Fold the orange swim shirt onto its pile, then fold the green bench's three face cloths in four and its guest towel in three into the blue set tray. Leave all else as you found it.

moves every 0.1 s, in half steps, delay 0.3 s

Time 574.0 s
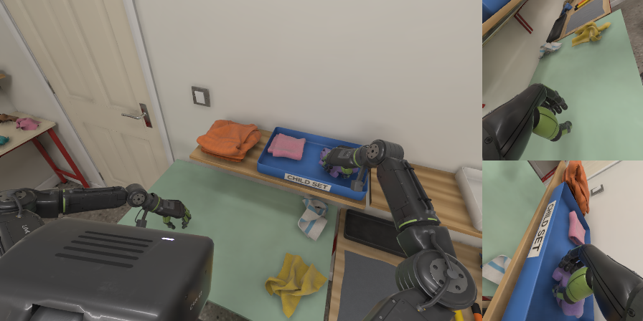C542 R578644395527591532424500565036t515522624i521572625m504572625r488573622l472575609e580611293 L435703379500600500402500478024t515472624i521434625m504434625r487433622l473431609e353623338

Rt500505500i500496500m500495500r500495500l500495500
Rt500505500i500496500r500495500
Rt500504500i500496500m500495500r500495500l500495500
Rt500504500i500496500m500495500r500495500l500495500
Rt500504500i500496500m500495500r500495500l501495500
Rt500504500i500496500m500495500r500495500l501494500
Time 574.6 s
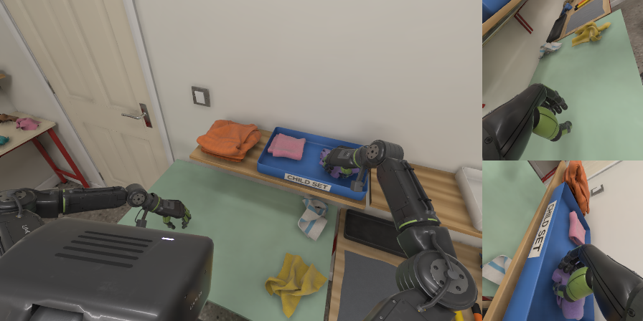C542 R578644395527591532424500565025t515527624i521567625m504567625r488566622l472569609e580611293 L435703379500600500402500478024t515472624i521434625m504434625r487433622l473431609e353623338

Rt500504500i500496500m500495500r500495500l500495500
Rt500504500i500496500m500495500r500494500l500495500
Rt500504500i500495500m500495500r500494500l500495500
Rt500504500i500495500m500495500r500494500l500495500
Rt500504500i500495500m500495500r500494500l500495500
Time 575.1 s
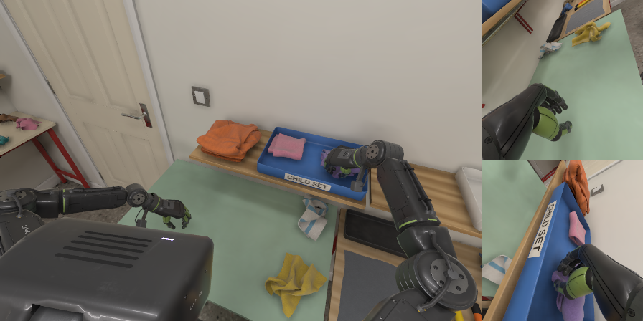C542 R578644395527591532424500565012t515533624i521561625m504559625r487558622l472560609e580611293 L435703379500600500402500478024t515472624i521434625m504434625r487433622l473431609e353623338

Rt500505500i500495500m500495500r500494500l500495500
Rt500505500i500495500m500495500r500494499l500494500
Rt500506500i500494500m500494500r500495499l500494500
Rt500508499i500493499m500494499
Rt500504499i500491498m500494499
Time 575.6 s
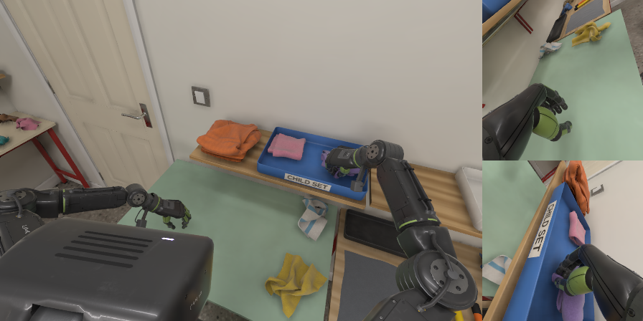C542 R578644395527591532424500565003t515536625i521556626m504553626r487549622l472552610e580611293 L435703379500600500402500478024t515472624i521434625m504434625r487433622l473431609e353623338

Rt501513496i499492497m500495497
Rt501523492i498489495m501493496
Rt503531488i498486494m501492495
hold
hold
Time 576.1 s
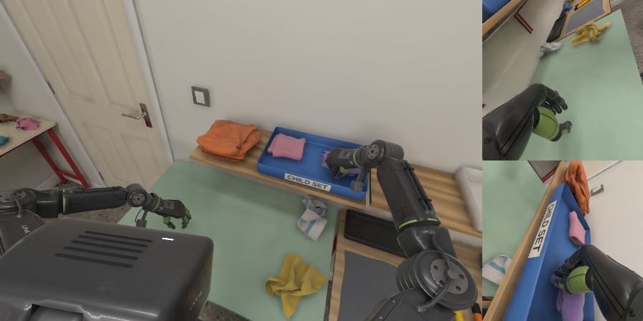C542 R578644395527591532424500565001t515535626i521551626m504551626r487547621l472549609e580611293 L435703379500600500402500478024t515472624i521434625m504434625r487433622l473431609e353623338

R499482497502504501500
R500464496503508504500
R499444493503514506500m501491496
R498430492504518509500
R496416491503522511500
R497410489502524513500e490456494
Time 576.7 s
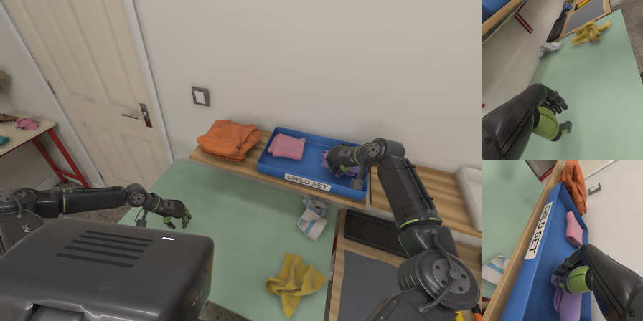C542 R578640395527591532427498568000t515536626i523552626m503551626r487547621l472549609e580608292 L435703379500600500402500478024t515472624i521434625m504434625r487433622l473431609e353623338

R494414483506526515500e498456483
R492422477509528517500e507464472
R491424475510530519500
R491426475510530519500
R493426476510528519500
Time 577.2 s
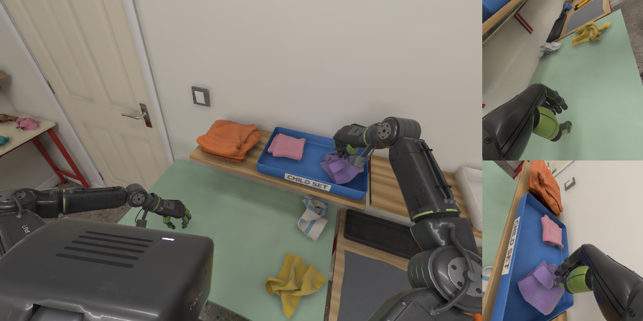C542 R576618392523592530444487582000t515536626i523552626m503551627r487547621l472549609e580598287 L435703379500600500402500478024t515472624i521434625m504434625r487433622l473431609e353623338

R491428475510528519500t503529489
R485432466510526519500
R476440457510524519500e506472460
R466454442509522521500
R458466428508518523500
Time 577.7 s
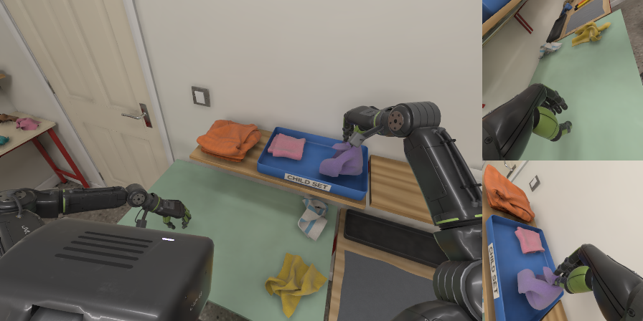C542 R573599386515593534472471591000t514537626i523552626m503551627r487547621l472549609e582591279 L435703379500600500402500478024t515472624i521434625m504434625r487433622l473431609e353623338

R454472422507516524500
R451478427506514522500 L501498498
R443506446502506513500e509500464
R436538467497496505500e505502482
R432556478495490502500e505508496
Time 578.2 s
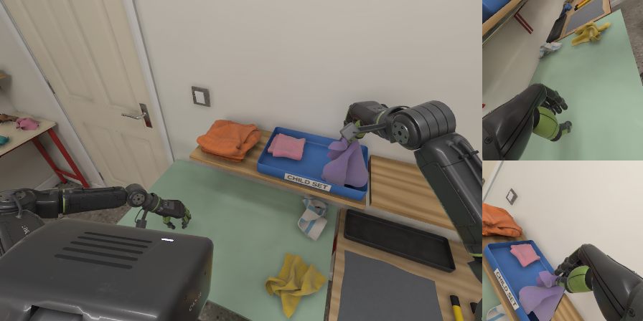C542 R562588370503592540495460592000t514537626i523552626m503551627r487547621l472549609e586588263 L435703379500600500402500478024t515472624i521434625m504434625r487433622l473431609e353623338

R433558481493490501500e503508502
R434558479494490499500e502506505
R432558478496488500500e501504507
R434560479495488502500
R435560485493488501500
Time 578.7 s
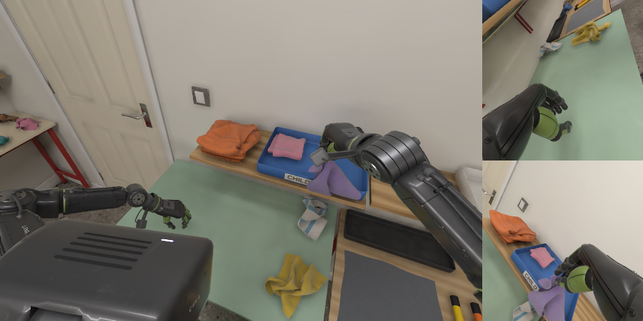C542 R544600362498593537493463592000t513537626i523552626m503551627r487547621l472549609e587590261 L435703379500600500402500478024t515472624i521434625m504434625r487433622l473431609e353623339

R437562494492484498500
R439566503490480497500
R442568506489480496500
R442568506489480496500e483502548
R440566505490480497500
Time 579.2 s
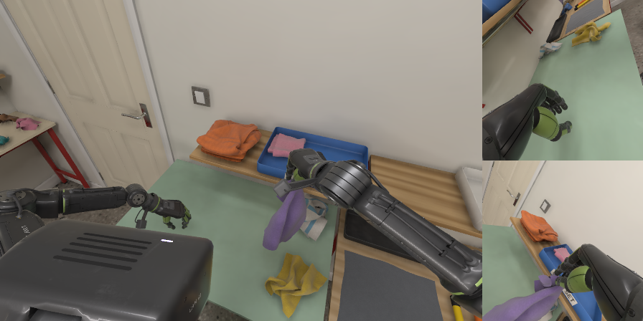C542 R525619360494595530479469593000t514537626i523552626m503551627r487547621l472549609e586591268 L435703379500600500402500478024t515472624i521434625m504434625r487433622l473431609e353623339

R440566505490482497500
R440566505490482497500
R439566507490480497500
R437562511487478495500e461510565
R433556513484476491500e448504572
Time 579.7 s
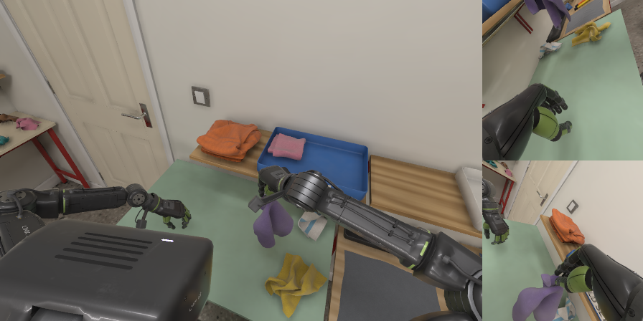C542 R508638362493598519461480590000t514537626i523552626m503551627r487547621l472549609e581593283 L435703379500600500402500478024t515472624i521434625m504434625r487433622l473431609e353623338

R435550514484478491500
R442542513486480492500
R456532510490484492500
R470522504494488494500
R485510498497494498500
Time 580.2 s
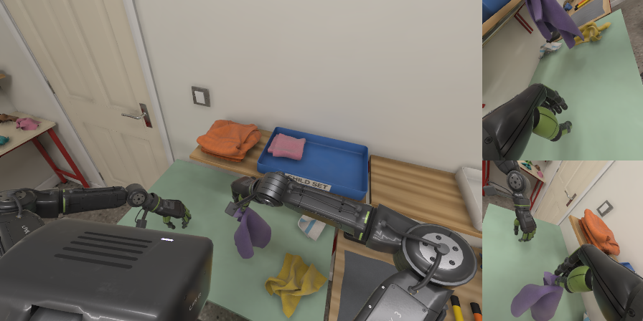C542 R492653365497600505444494583000t514537626i523552626m503551627r487547621l472549609e568597301 L435703379500600500402500478024t515472624i521434625m504434625r487433622l473431609e353623339

R497502498
hold
hold
hold
hold
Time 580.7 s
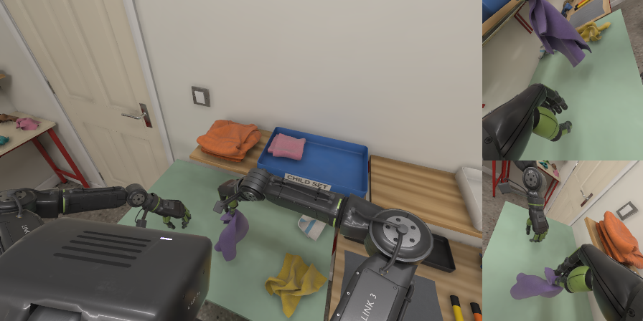C542 R487657367500600500438500579000t515537626i523552626m503551627r487547621l472549609e564598305 L435703379500600500402500478024t515472624i521434625m504434625r487433622l473431609e353623339

hold
hold
hold
hold
hold
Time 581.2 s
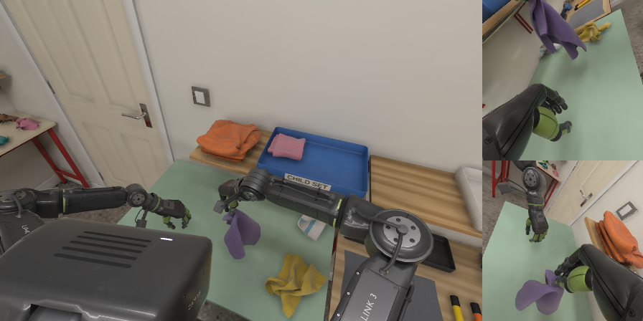C542 R487657367500600500438500579000t515537626i523552626m503551627r487547621l472549609e564598305 L435703379500600500402500478024t515472624i521434625m504434625r487433622l473431609e353623339

hold
hold
hold
hold
hold
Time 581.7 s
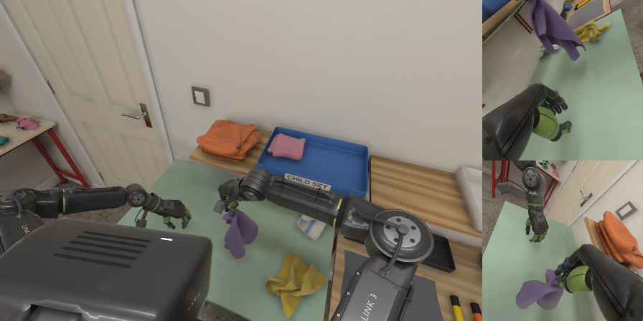C542 R487657367500600500438500579000t515537626i523552626m503551627r487547621l472549609e565598305 L435703379500600500402500478024t515472624i521434625m504434625r487433622l473431609e353623339

hold
hold
hold
hold
hold
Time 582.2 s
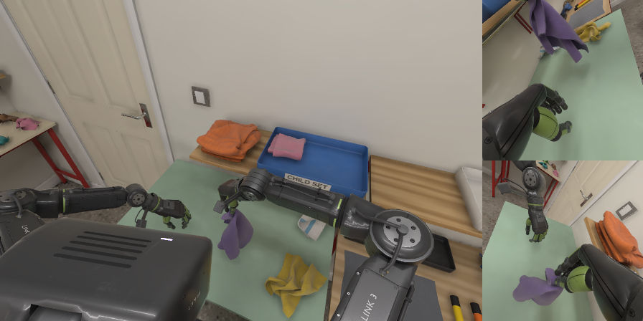C542 R487657367500600500438500579000t515537626i523552626m503551627r487547621l472549609e565598305 L435703379500600500402500478024t515472624i521434625m504434625r487433622l473431609e353623339

hold
hold
hold
hold
hold
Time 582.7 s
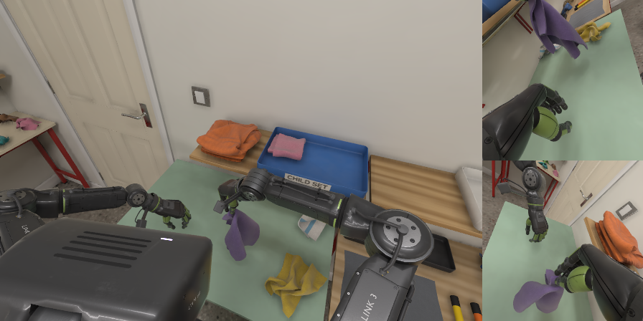C542 R487657367500600500438500579000t515537626i523552626m503551627r487547621l472549609e565598305 L435703379500600500402500478024t515472624i521434625m504434625r487433622l473431609e353623339

hold
hold
hold
hold
hold
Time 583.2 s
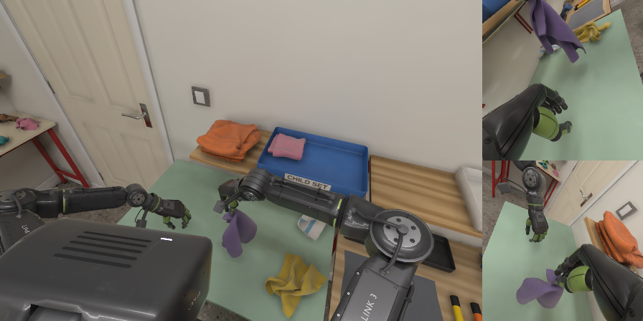C542 R487657367500600500438500579000t515537626i523552626m503551627r487547621l472549609e565598305 L435703379500600500402500478024t515472624i521434625m504434625r487433622l473431609e353623339

hold
hold
hold
hold
hold
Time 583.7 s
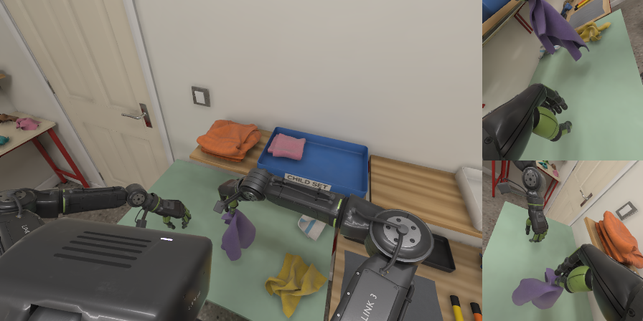C542 R487657367500600500438500579000t515537626i523552626m503551627r487547621l472549609e565598305 L435703379500600500402500478024t515472624i521434625m504434625r487433622l473431609e353623339

hold
hold
hold
hold
hold
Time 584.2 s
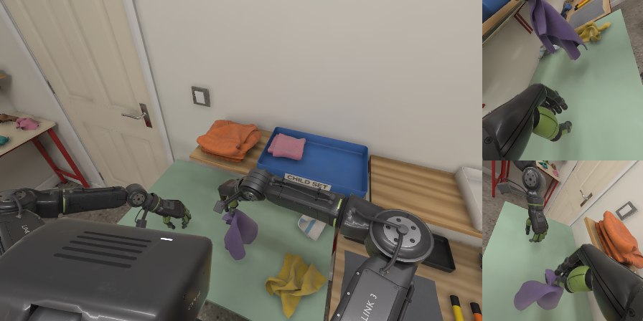C542 R487657367500600500438500579000t515537626i523552626m503551627r487547621l472549609e565598305 L435703379500600500402500478024t515472624i521434625m504434625r487433622l473431609e353623339

hold
hold
hold
hold
hold
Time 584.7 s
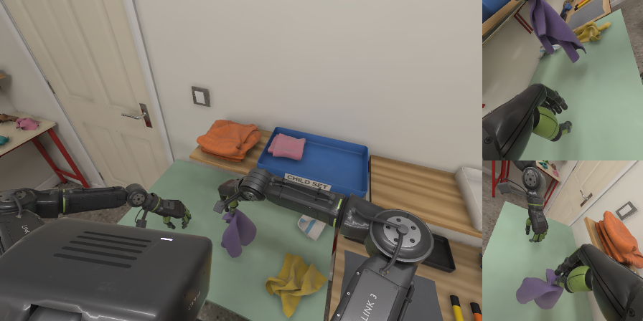C542 R487657367500600500438500579000t515537626i523552626m503551627r487547621l472549609e565598305 L435703379500600500402500478024t515472624i521434625m504434625r487433622l473431609e353623339

hold
hold
hold
hold
hold
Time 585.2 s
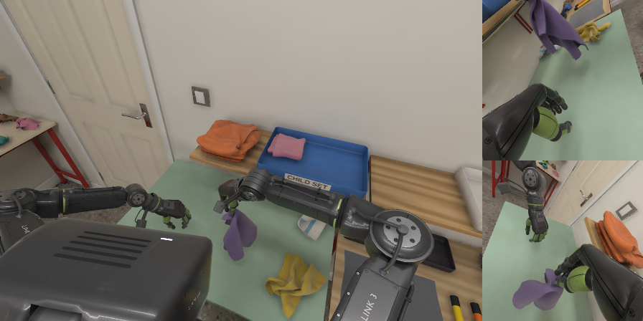C542 R487657367500600500438500579000t515537626i523552626m503551627r487547621l472549609e565598305 L435703379500600500402500478024t515472624i521434625m504434625r487433622l473431609e353623339

hold
hold
hold
hold
hold
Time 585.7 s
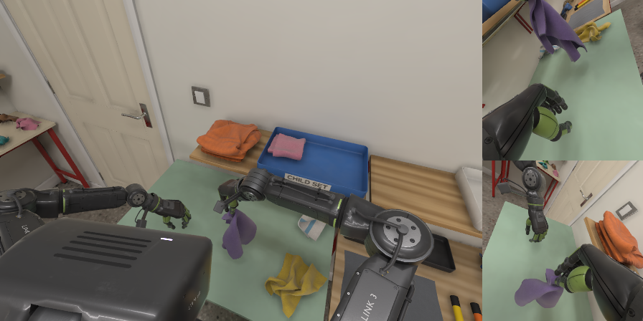C542 R487657367500600500438500579000t515537626i523552626m503551627r487547621l472549609e565598305 L435703379500600500402500478024t515472624i521434625m504434625r487433622l473431609e353623339

hold
hold
hold
hold
hold
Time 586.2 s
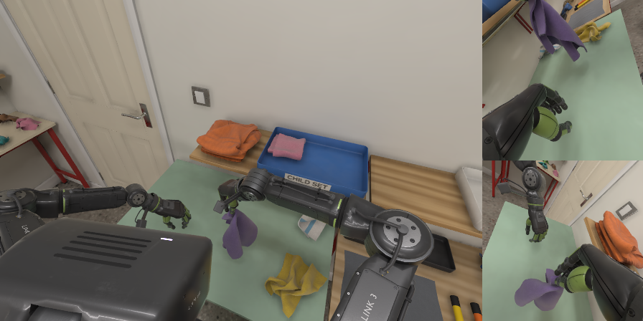C542 R487657367500600500438500579000t515537626i523552626m503551627r487547621l472549609e565598305 L435703379500600500402500478024t515472624i521434625m504434625r487433622l473431609e353623339

R505496496500506500500
R507496495500512500500
R513496493500518500500
R516498493500524500500
R520496493500528500500e499478490
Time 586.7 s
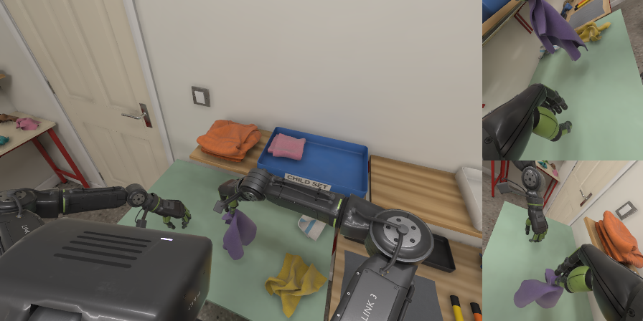C542 R487657367500600500441500581000t515537626i523552626m503551627r487547621l472549609e565597305 L435703379500600500402500478024t515472624i521434625m504434625r487433622l473431609e353623339

R520494493500530500500
R520494493500532500500
R521496491500532500500
R520496493501532498500
R520496493501532498500
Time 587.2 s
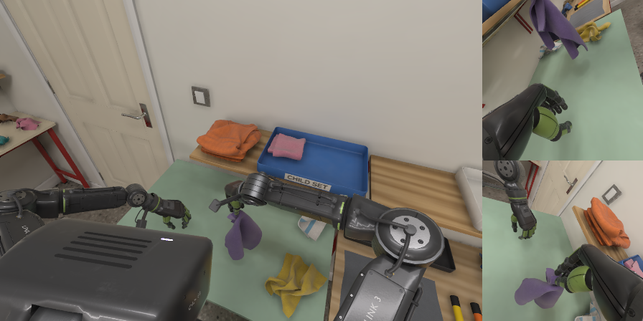C542 R491656366500600500462500592000t514537626i523552626m503551627r487547621l472549609e565593302 L435703379500600500402500478024t515472624i521434625m504434625r487433622l473431609e353623338

R520496493500532500500
R520500493502532501500
R519512495503532499500e490492506
R516524495503532499500e484498512
R515528497504532500500e485504515
